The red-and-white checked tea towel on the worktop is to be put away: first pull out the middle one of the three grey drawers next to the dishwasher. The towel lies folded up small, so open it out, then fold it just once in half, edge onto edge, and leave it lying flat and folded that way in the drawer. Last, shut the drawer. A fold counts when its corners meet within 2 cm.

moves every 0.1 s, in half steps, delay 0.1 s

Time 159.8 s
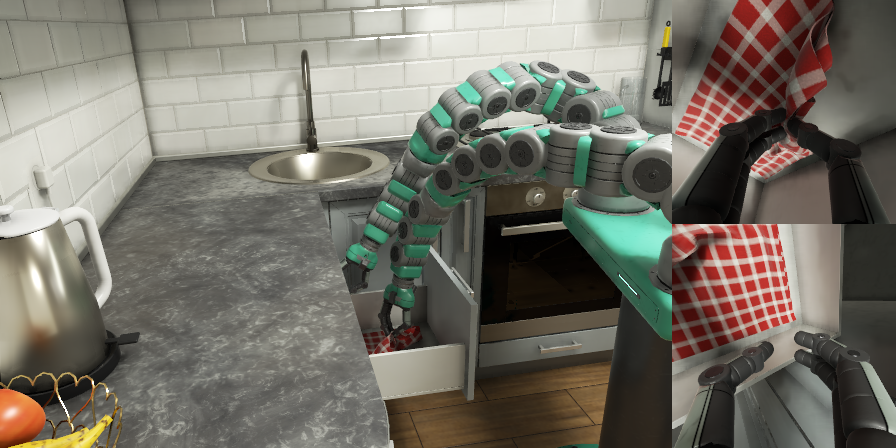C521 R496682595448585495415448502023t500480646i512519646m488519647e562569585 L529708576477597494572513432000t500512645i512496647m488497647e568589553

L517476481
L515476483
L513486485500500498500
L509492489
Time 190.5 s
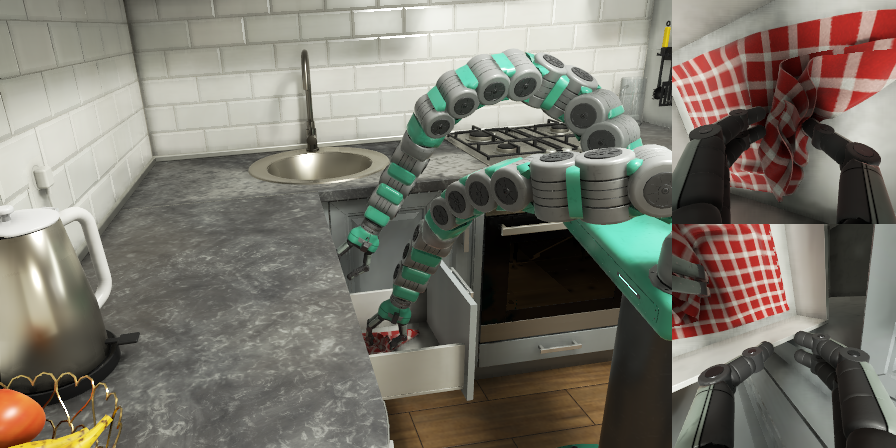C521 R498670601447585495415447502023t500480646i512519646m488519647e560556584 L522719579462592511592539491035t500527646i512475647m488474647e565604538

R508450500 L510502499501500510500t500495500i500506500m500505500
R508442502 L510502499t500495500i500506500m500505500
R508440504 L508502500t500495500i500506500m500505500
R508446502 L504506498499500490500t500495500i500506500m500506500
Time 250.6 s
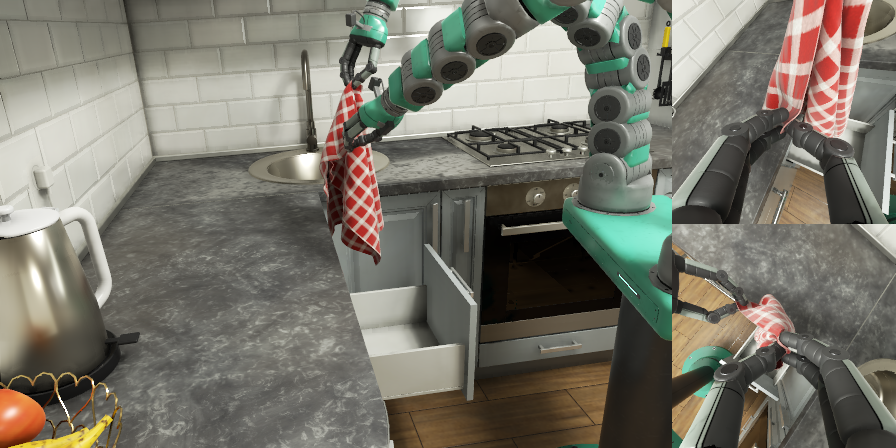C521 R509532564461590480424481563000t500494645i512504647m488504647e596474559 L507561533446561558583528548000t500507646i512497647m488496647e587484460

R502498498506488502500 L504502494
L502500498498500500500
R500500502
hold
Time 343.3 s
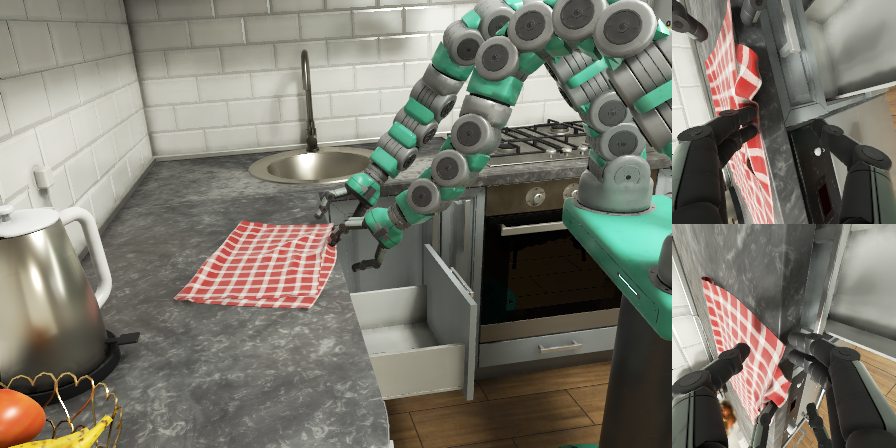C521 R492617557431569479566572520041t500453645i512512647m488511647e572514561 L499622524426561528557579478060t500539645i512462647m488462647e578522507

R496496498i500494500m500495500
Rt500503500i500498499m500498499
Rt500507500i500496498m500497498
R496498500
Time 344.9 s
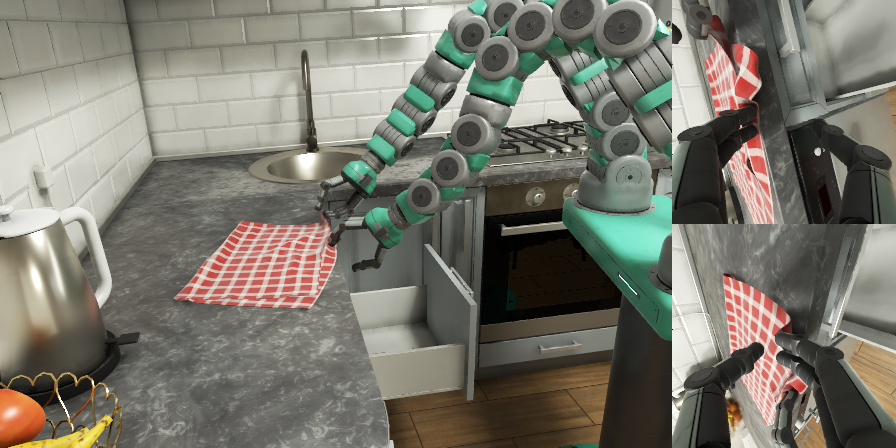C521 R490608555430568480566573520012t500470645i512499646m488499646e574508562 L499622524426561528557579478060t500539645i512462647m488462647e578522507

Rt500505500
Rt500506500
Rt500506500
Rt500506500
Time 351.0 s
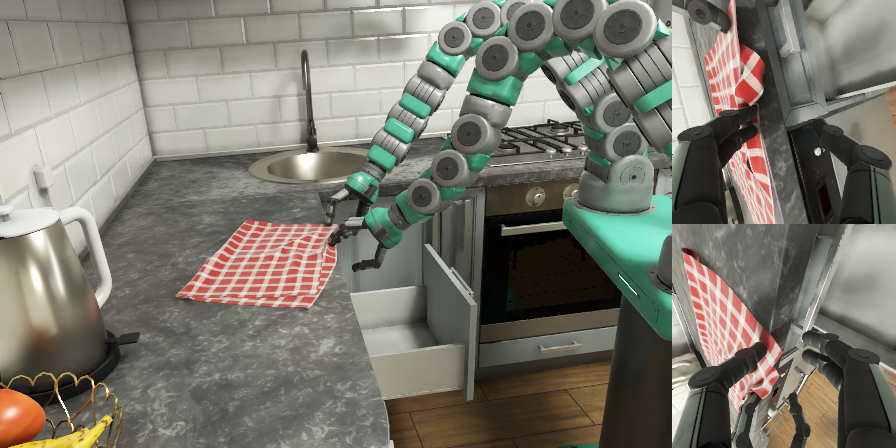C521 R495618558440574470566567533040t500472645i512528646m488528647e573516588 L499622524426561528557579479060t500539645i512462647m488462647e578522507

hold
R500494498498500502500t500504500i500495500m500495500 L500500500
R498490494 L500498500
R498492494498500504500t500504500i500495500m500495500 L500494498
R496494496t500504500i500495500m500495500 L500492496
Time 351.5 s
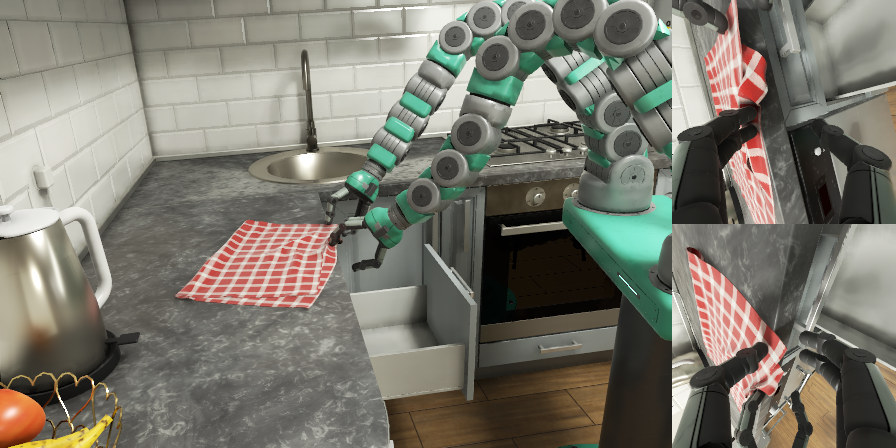C521 R495617557439573470566568533033t500474645i512524646m488524647e574516589 L499622524426561528557579478060t500539645i512462647m488462647e578522507

R496496498498500504500t500504500i500495500m500495500 L500490494m500499500
R496498500t500504500i500495500m500495500 L500490494
R496498498498500504500t500504500i500495500m500495500 L502490496
R496496498498500504500t500504500i500495500m500495500 L504490496
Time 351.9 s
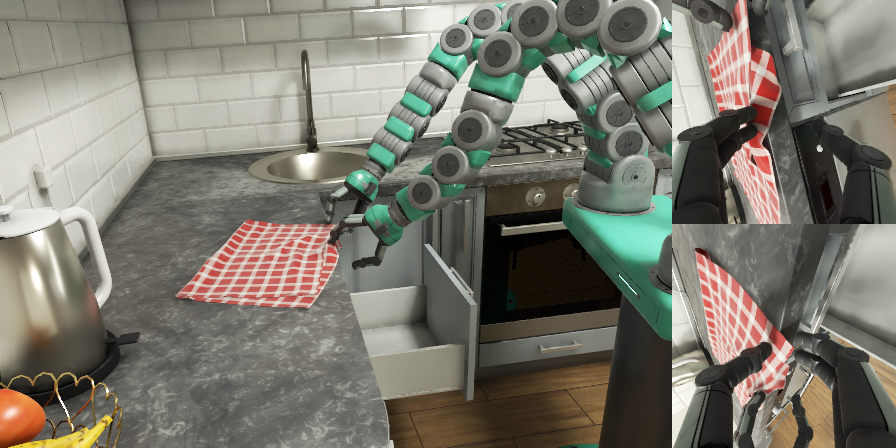C521 R493616556437571469563570532021t500480645i512518646m488518647e576519594 L500619523426561528557579478060t500539645i512462647m488462647e578520505

R496496498t500504500i500495500m500495500 L506490498
R496496496498500504500t500504500i500495500m500495500 L508490498500498502500
R498496496498500504500t500504500i500495500m500495500 L508490498
R498498498498500504500t500504500i500495500m500495500 L506490500
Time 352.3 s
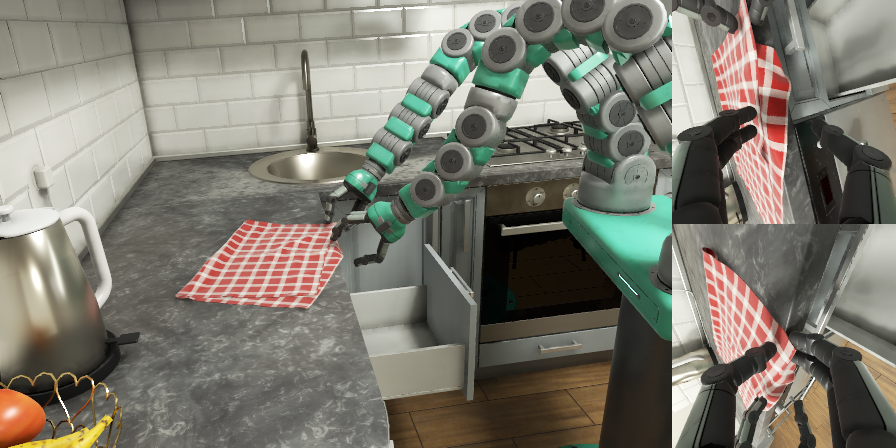C521 R493615556435569468562573531012t500484645i512513647m488513647e578522596 L501618523425561527557580479060t500539645i512462647m488462647e580518505

R496496498498500504500t500504501i500495500m500495500 L504494500500498500500
Rt500504501i500495500m500495500 L504496498
Rt500505500i500499500m500494500 L502498498
Rt500506500m500494500
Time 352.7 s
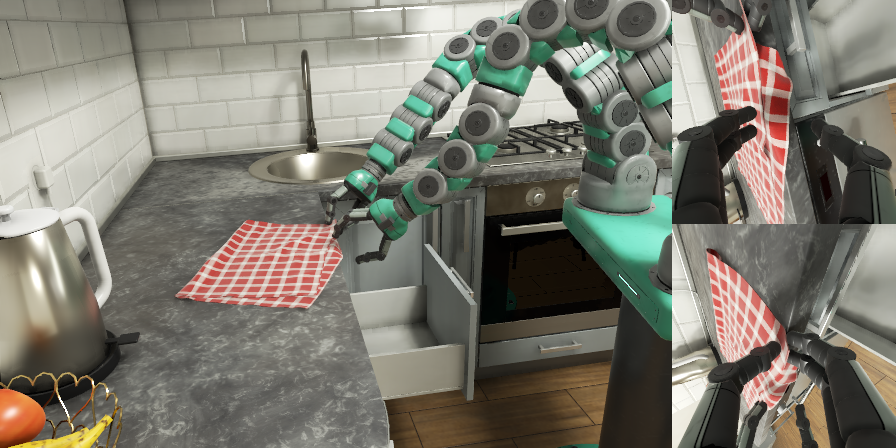C521 R493615556434568467561574530002t500490646i512510648m488506647e581526600 L502616522425561527557580479060t500539645i512462647m488462647e582517506

Rt500506500m500494500
Rt500505500
Rt500507499
Rt500506497i500494498m500493497
Rt500508496i500492497m500491496
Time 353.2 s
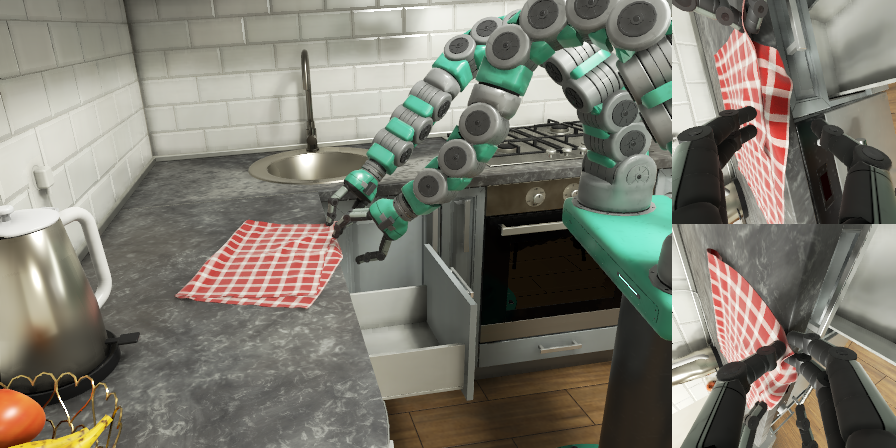C521 R492615556434567467561574530000t500495646i512511647m488504648e581526600 L502616522425561527557580479060t500539645i512462647m488462647e582517506

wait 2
R498494498
R496488498
R494480498
R490472497
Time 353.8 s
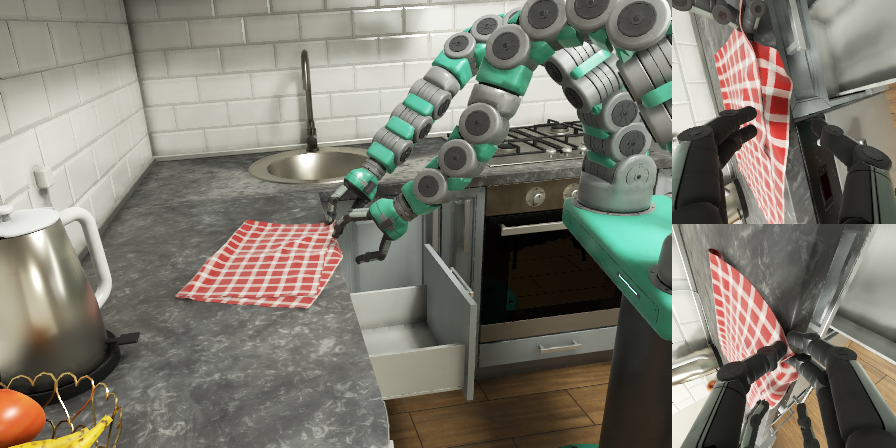C521 R492613556434568467561574530000t500495646i512512648m488504648e580524599 L502616522425561527557580479060t500539645i512462647m488462647e582517506

R484466495500498504500i500490497
R482464493498496504500t500507496i500494498m500491496
R475460489496496504500t500506497i500496498m500492496e479456451
R471460488498494502500e479462451
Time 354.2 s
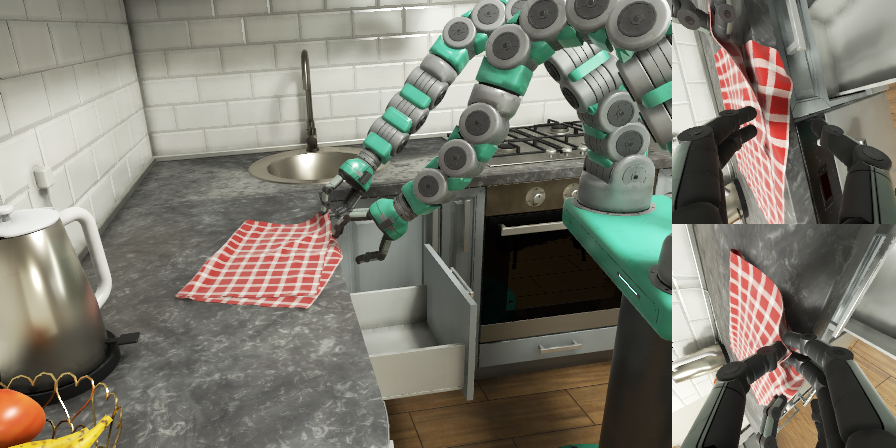C521 R489606554433566466559575530000t500495646i512507646m488504648e577514591 L502616522425561527557580479060t500539645i512462647m488462647e582517506

R467460488498494504500i500496499e479472457
R465462488498494504500e482480465
R465466488498494504500e482488473
R465470488496494504500t500507497
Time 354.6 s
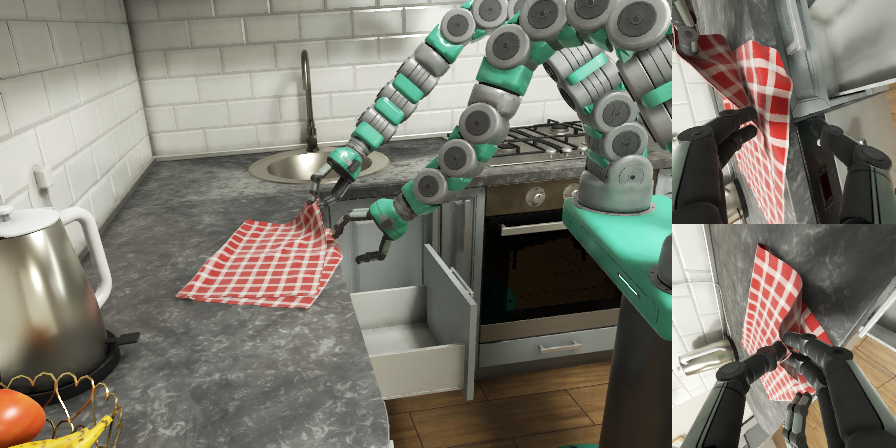C521 R482597551433564462556577532000t500495646i512507647m488504648e572507581 L502616522425561526557580479060t500539645i512462647m488462647e582517506

R465472490496496504500t500508497i500495498m500491496
R469472490498496504500t500506498i500496499m500492497
R477480491500496504500
R486488497498498502500t500506497i500496498
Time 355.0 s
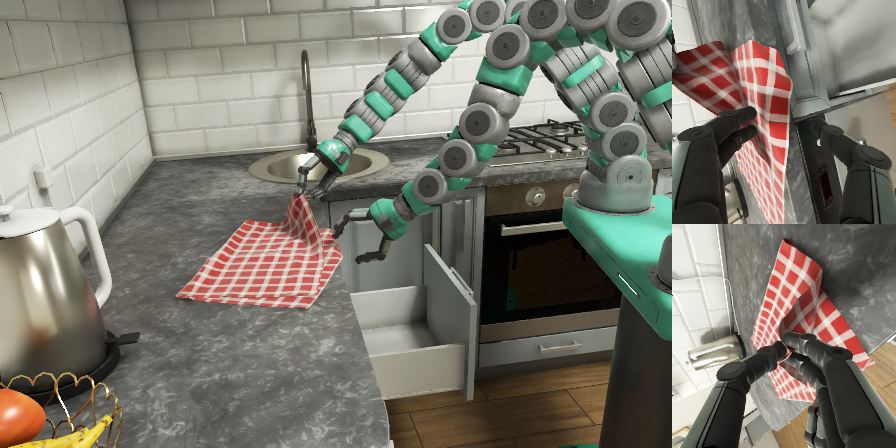C521 R475592548434562459553578533000t500495646i512507647m488504648e569506576 L502616522425561527557580479060t500539645i512462647m488462647e582517506

R492494498
hold
hold
hold
hold
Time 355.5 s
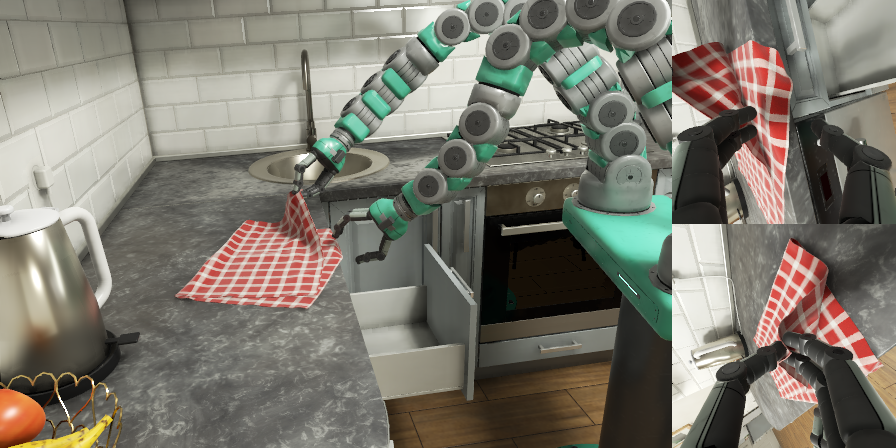C521 R474591548433562458552579533000t500494646i512507647m488504648e568506576 L502616522425561527557580479060t500539645i512462647m488462647e582517506

L498500506
L497500514500498498500
L494498526500494496500
L490498535498492494500
L488498541498492494500
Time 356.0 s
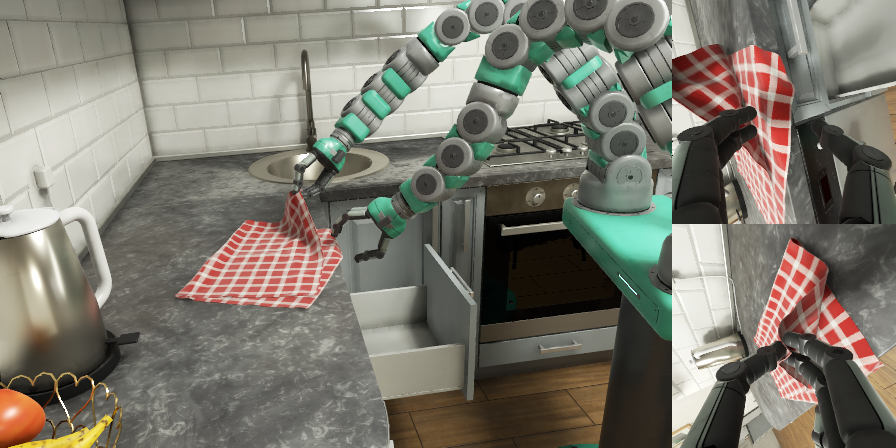C521 R474591548433562458552579533000t500494646i512507647m488504648e568506576 L501616525425562525558579481060t500539645i512462647m488462647e582517509

L487496545498492494500
L490500541498490492500
L488502539498490492500
L488506533500492494500
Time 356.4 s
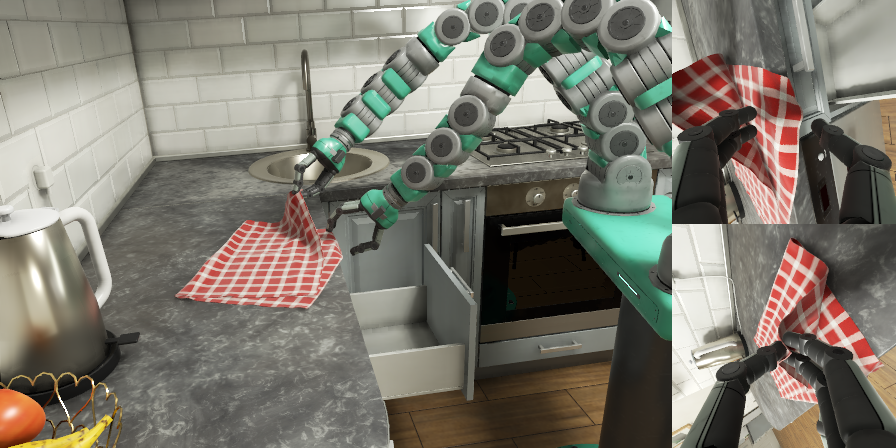C521 R474591548433562458552579533000t500494646i512507647m488504648e568506576 L498616534427566519564575483060t500539645i512462647m488462647e585518518

L490510529500494494500
L490512527498494494500
L491514521498496494500
L493512516500498496500
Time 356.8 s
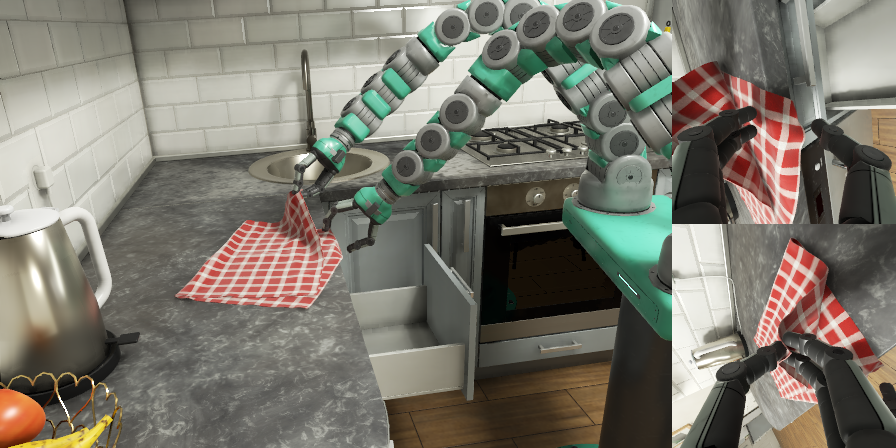C521 R474591548433562458552579533000t500494646i512507647m488504648e568506576 L496618540429569514568572486060t500539645i512462647m488462647e586522525

L494512508
L498510504500498500500
L500508502
L498506500
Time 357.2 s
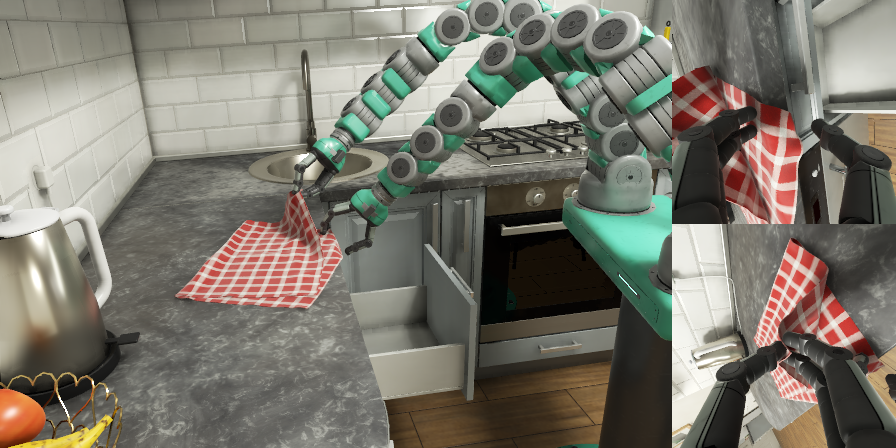C521 R474591548433562458552579533000t500494646i512507647m488504648e568506576 L495621543431571513570571487060t500539645i512462647m488462647e586525527

L496502500
L492502502
L488502503m500501500
L486502505
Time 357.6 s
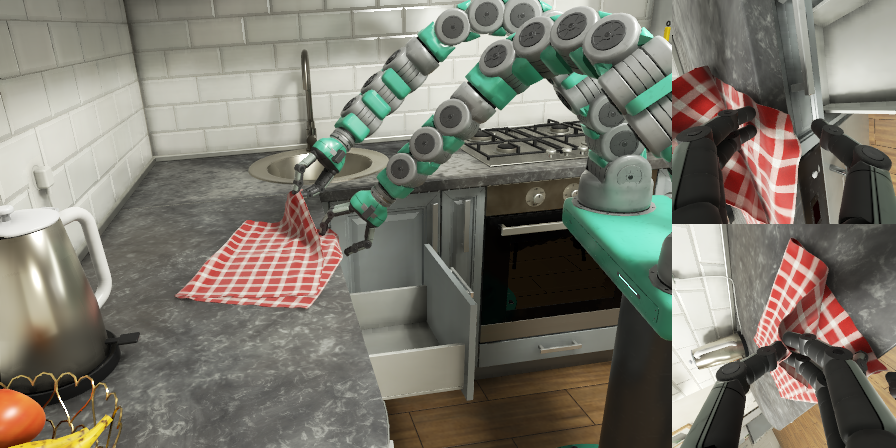C521 R474591548433562458552579533000t500494646i512507647m488504648e568506576 L494621543430571513569571487061t500539645i512461646m488461647e586526527

L486502505
L486502505i500502500
L486502505
L486502503
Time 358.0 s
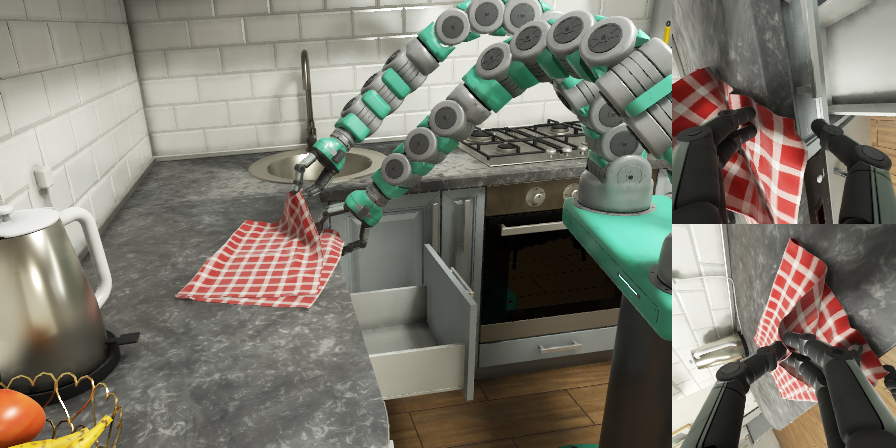C521 R474591548433562458552579533000t500494646i512507647m488504648e568506576 L491621544430571513569571487061t500539645i512461646m488462647e584528527

L486502505
L488500505
hold
L498496502
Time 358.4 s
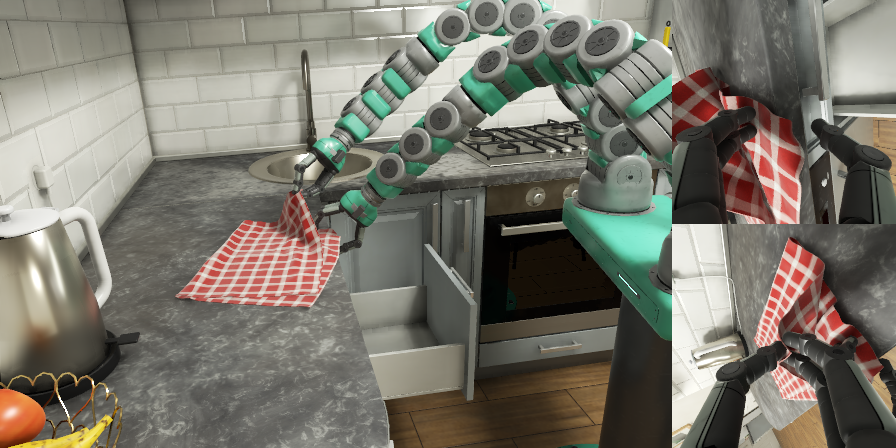C521 R474591548433562458552579533000t500494646i512507647m488504648e568506576 L489621545430571512569571487061t500539645i512461646m488461647e583529526

L500490500m500501500
L506488500
L514490499i500500501
L522492499i500499500
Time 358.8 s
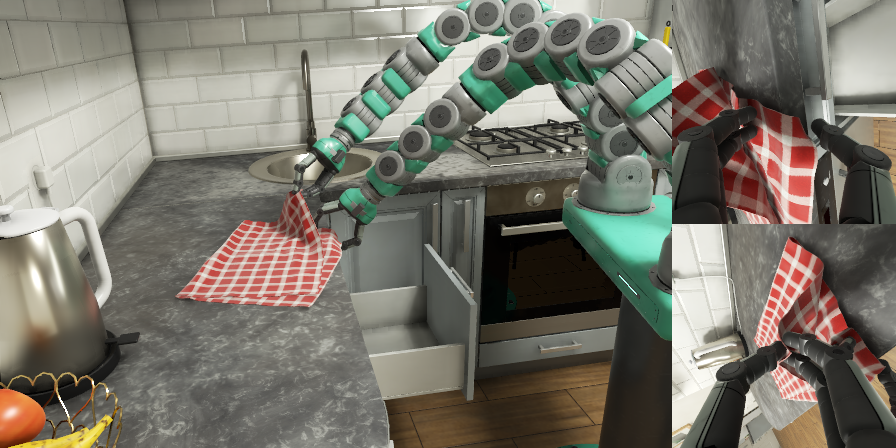C521 R474591548433562458552579533000t500494646i512507647m488504648e568506576 L489620544430571513570571487060t500539645i512463646m488462647e583527526

L528494494
L528496492
L526496495
L520494497500500500500
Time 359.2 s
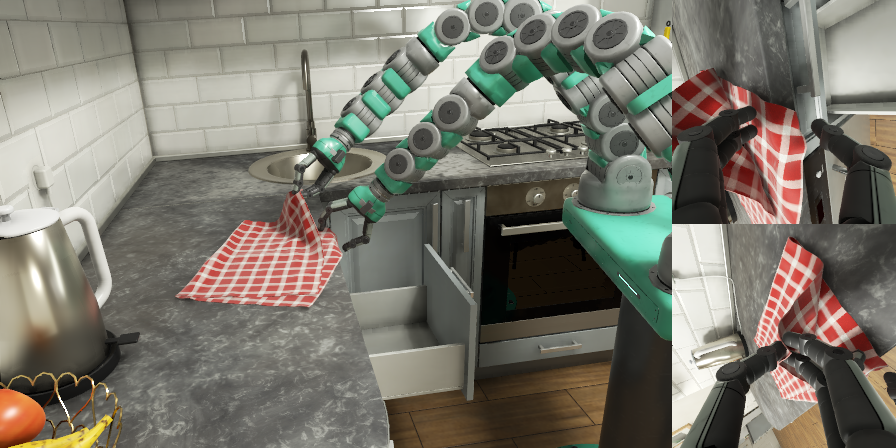C521 R474591548433562458552579533000t500494646i512507647m488504648e568506576 L495618544430571513569571487060t500539645i512462647m488462647e587524527

L514496497
hold
L502500500
hold
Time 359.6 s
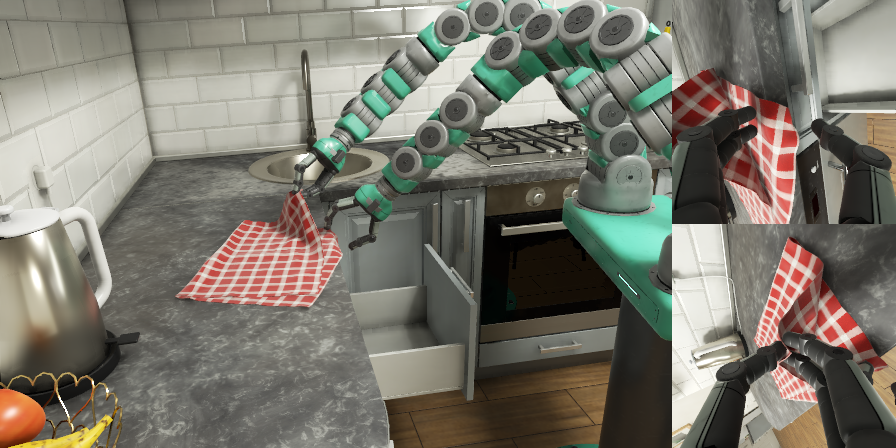C521 R474591548433562458552579533000t500494646i512507647m488504648e568506576 L497618543430571513569571487060t500539645i512462647m488462647e589523527

hold
hold
R500506500502496498500 L502502498500502502500
R502514502506492498500 L506502496
R506528504508484494500 L508502496502506506500
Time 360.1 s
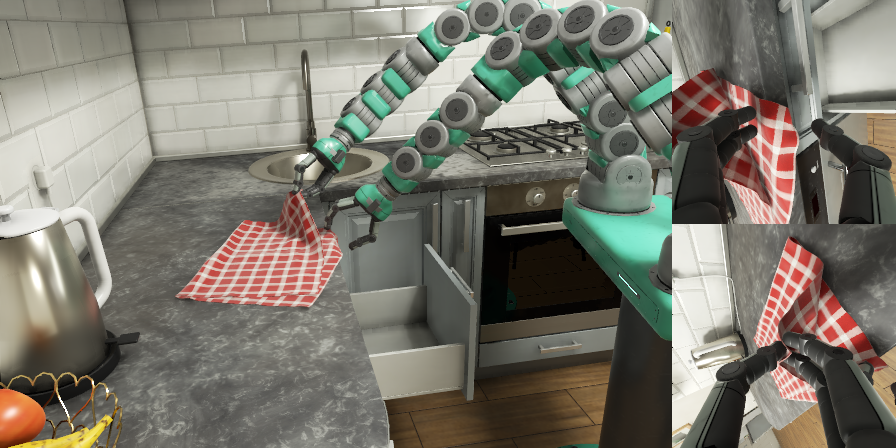C521 R474591548434562458552578534000t500494646i512507647m488504648e567506576 L497618543430570513569571487060t500539645i512462647m488462647e589523527

R508538504512480491500 L510500495502508508500
R510546503513476489500t500507497 L514504493502508508500
R510550501513476489500 L514504493502508508500
R506546504513478489500 L510506497500506506500
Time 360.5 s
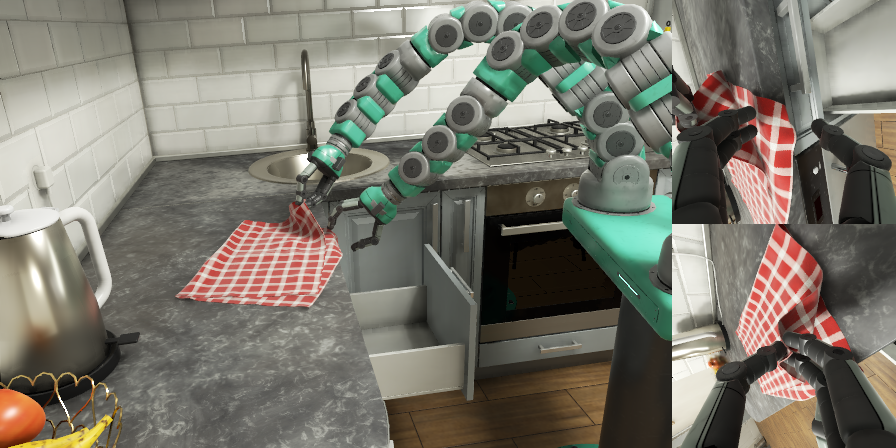C521 R475599548444569454551572547000t500494646i512507647m488504648e563510575 L500618542428567518565575484060t500539645i512462647m488462647e589522525

R502536500512480491500 L506506500500504504500
R502536500510482491500 L504506498
R500534498510486493500 L502504500
R500528496508490496500
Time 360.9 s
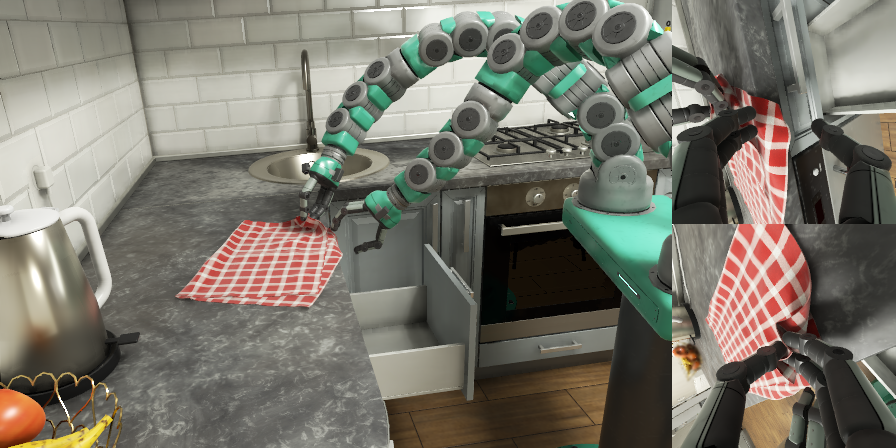C521 R477608549456577454548564561000t500495646i512507647m488504648e557516574 L501619542426564521562577483060t500539645i512462647m488462647e589523525

R500522498504492498500 L500502500
R500516500
R500512500 L500502500
R498506500
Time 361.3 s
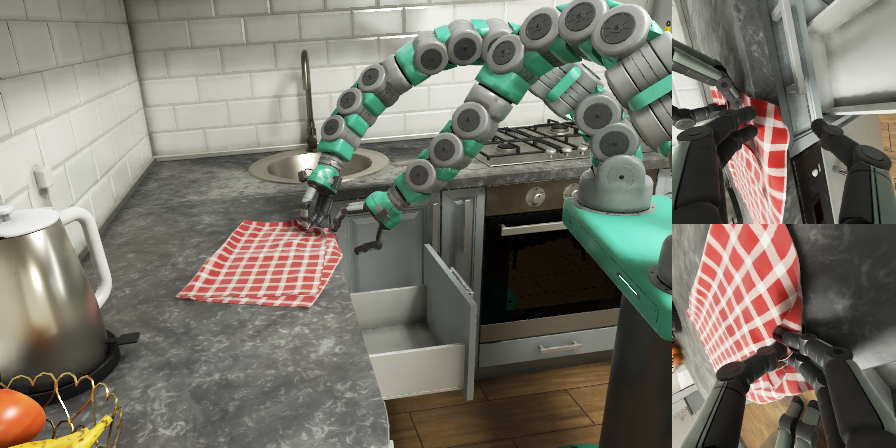C521 R477613548461580454545560566000t500494646i512506646m488503648e555520574 L501620542426564521562577483060t500539645i512462647m488462647e589523525

Ri500496498m500492496
R496504500t500509496i500495498m500491496 L498500500
R492504502t500510496i500494498 L498502500
R488504503t500511495m500490495 L496504500
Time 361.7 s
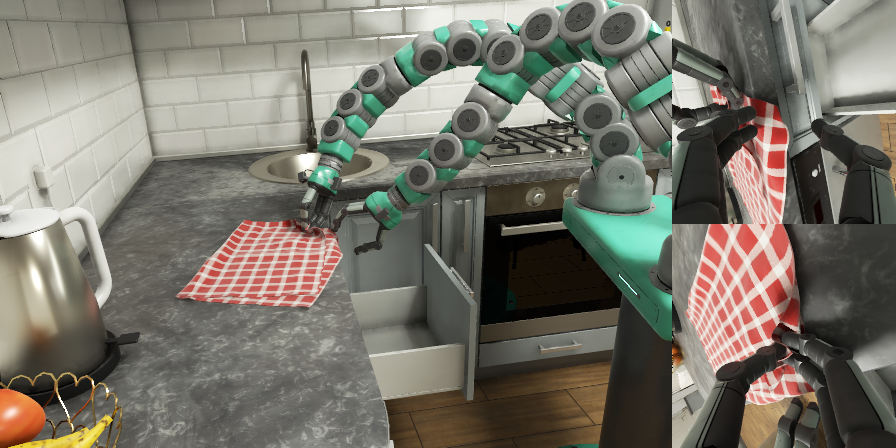C521 R476613548461580454545560566000t500494646i512506646m488503648e554520574 L501620542426564521562577483060t500539645i512462647m488462647e589524525

R486504503t500512494i500493497m500489494 L496504502
R484504503t500513494 L496502502
R484504505 L496502500
R486504505i500493497 L496502500
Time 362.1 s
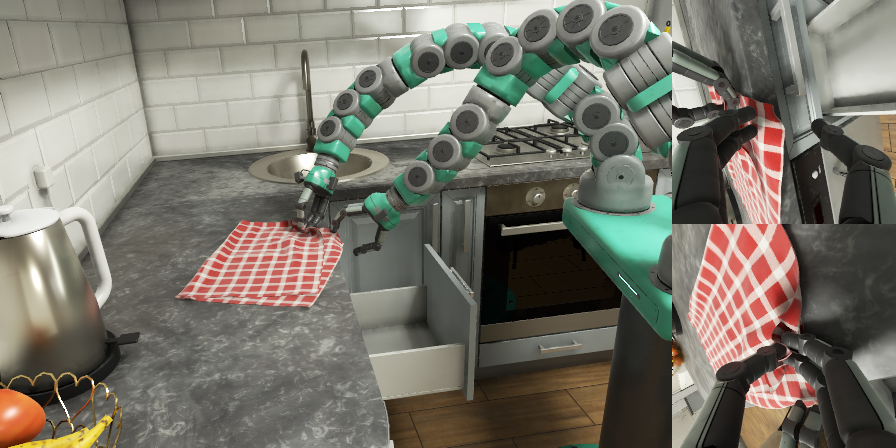C521 R474613549461580454545560566000t500495646i512506646m488503648e553521575 L501621542426564521562577483060t500539645i512462647m488462647e589524526

R488504505 L496500502
R486504503 L496500502
R486504503 L494500500
R486504503m500489495
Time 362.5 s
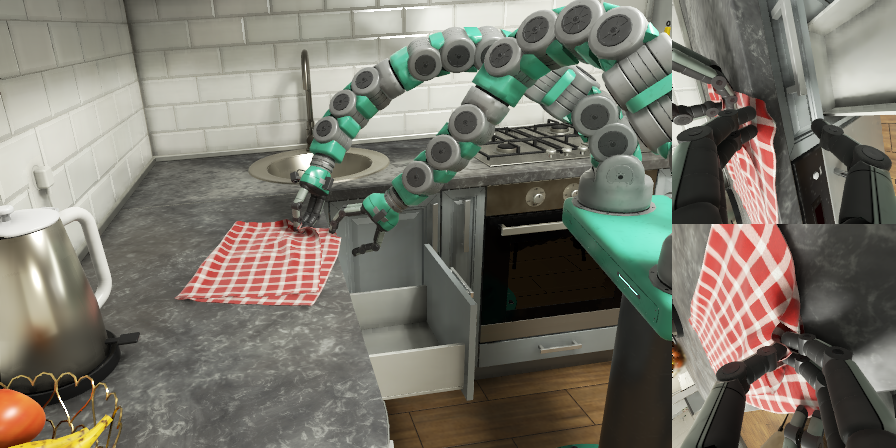C521 R471613550461580454545560566000t500495646i512505646m488503647e551523577 L500621542426564521562577483060t500539645i512462647m488462647e588525526

R486504503 L496500502
R488504503
R492504502 L498500502
hold
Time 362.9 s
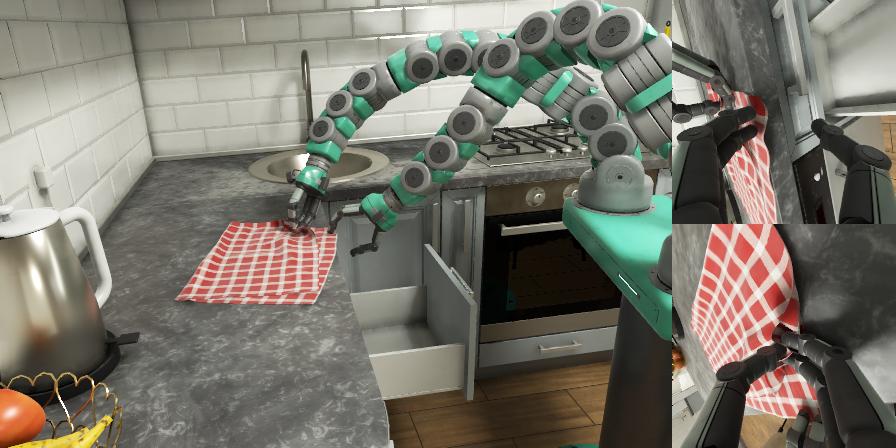C521 R469613550461580454545560566000t500495646i512505646m488503648e550524578 L499621542426564521562577483060t500539645i512462647m488462647e587525525

hold
hold
hold
Le490494493
hold
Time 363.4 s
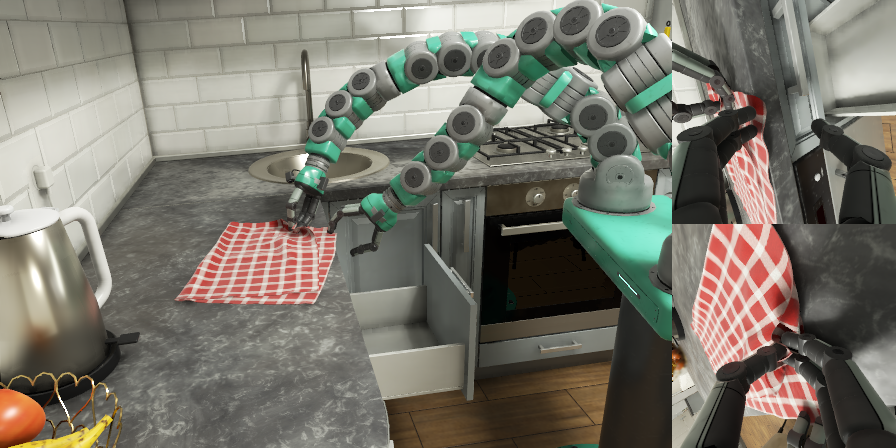C521 R469613550461580454545560566000t500495646i512505646m488503648e550525578 L499621543426564521562577483060t500539645i512462647m488462647e587525525

Le483490487
Le479488483
Le479490483
Le481492483
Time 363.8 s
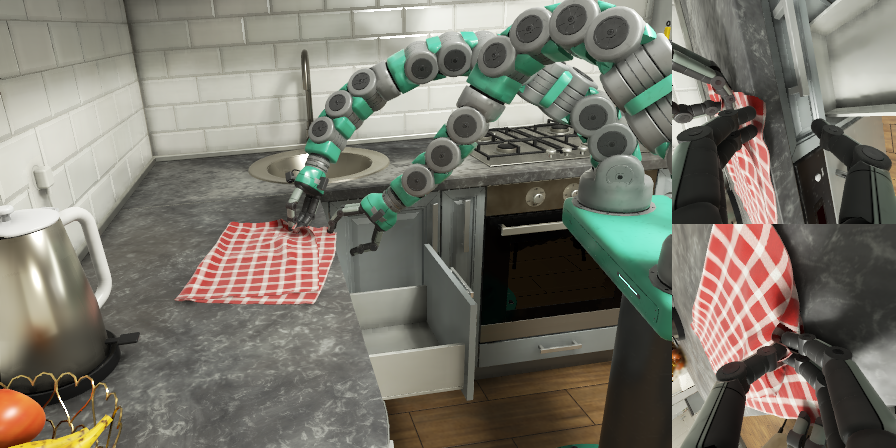C521 R469613550460580454545560566000t500495646i512505646m488503648e550525578 L499621543426564521562577483060t500539645i512462647m488462647e584523523

Lt500499500i500501500m500501500e481492483
R498504500 L496498502500498500500t500493500i500507500m500507500
R496504500 L490492505500494500500t500488500i500512500m500512500
R494504502498500502500 L486490507500490502500t500488500i500512500m500512500
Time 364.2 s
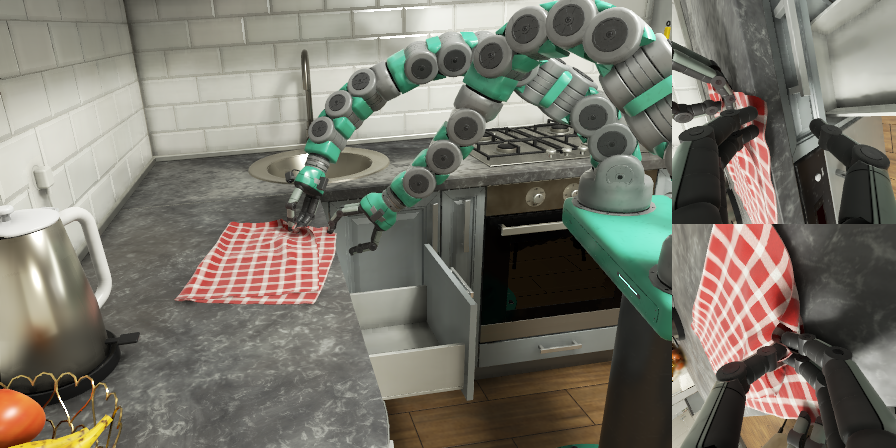C521 R468613550461580454545560566000t500495646i512505646m488503648e550525578 L498620543426564520562577484053t500535645i512465647m488466647e581521520

R494504502 L488494509500488502500t500496500i500504500m500503500
R494504500498500502500 L488494509500490502500t500496499i500503499m500503499
R494506500496502502500 L488496507500490502500t500497500i500503500m500503500
L488496505500488502500t500498500i500502500m500502500e528524526
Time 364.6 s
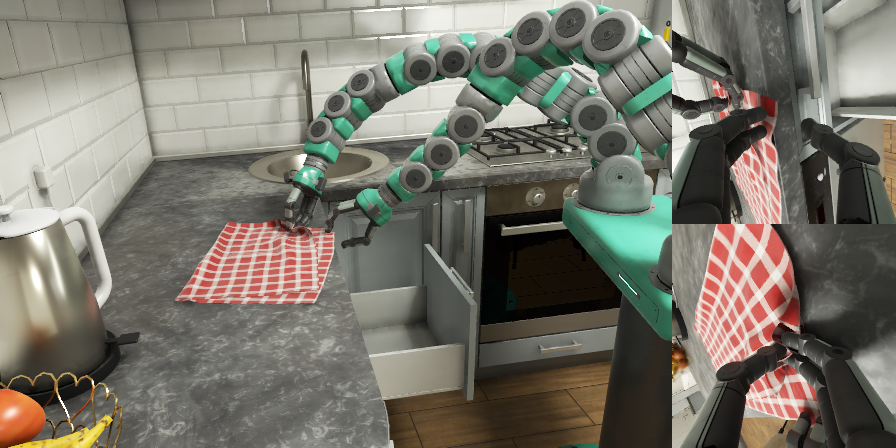C521 R467613551459578453544562565000t500495646i512505646m488503648e549526579 L495619544424563514562578488036t500527645i512473646m488474646e586524527

R496504502498500502500 L488494509500490502500t500501500i500500501m500500501
R494504502498500502500 L491492517502492502500t500500501i500500501m500500501
R492504502 L491496513502492502500t500496499i500503499m500503499
R494504500498500502500 L490500507502490500500t500498500i500504499m500503499
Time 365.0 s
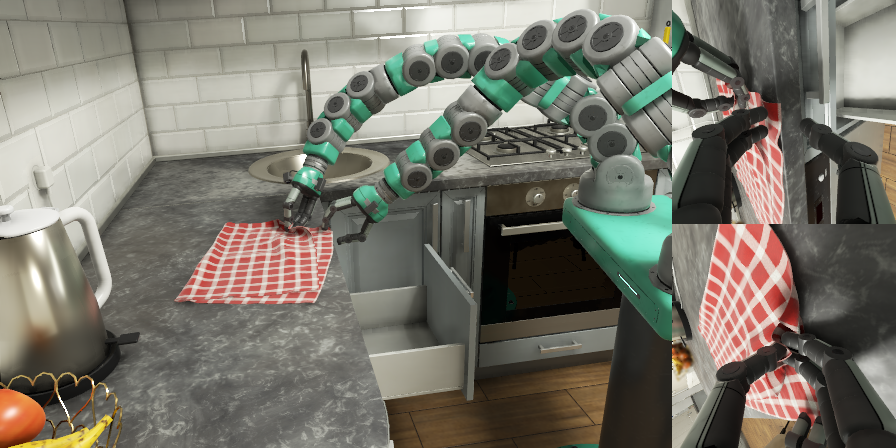C521 R466613551458577452543564564000t500495646i512505646m488503648e549526580 L493617547422562509561579493034t500526645i512474647m488475647e590528532

R494504500496500502500 L492504504500490500500t500497499i500504499m500504499
L496504502498492502500t500501500i500500501m500500501
L498502500t500499500i500501500m500501500
L498502500t500501501i500500501
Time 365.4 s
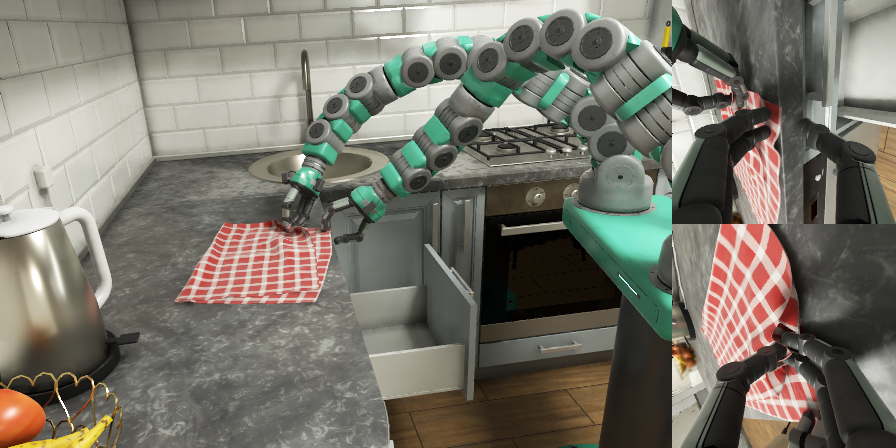C521 R465613551458576450542565563000t500495646i512505646m488503648e548527581 L492618547421562504562579497029t500523645i512477647m488478647e584526531

R498504500 L500504500t500499500i500502499m500502499
L500504500t500500501i500499500m500499500
Li500501500m500500501
L500502500i500500501
